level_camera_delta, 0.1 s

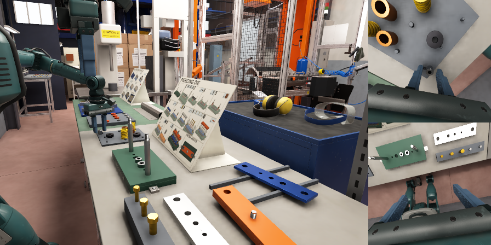R -203 20 508, 0 100 0, 44 0 -90, 110. L -374 304 1018, 0 100 0, -66 0 -75, 33. Base. Camera 337, 0 25 97, 100 -1 0

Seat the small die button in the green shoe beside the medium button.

R500500500 L500500500500500500474 B500500500
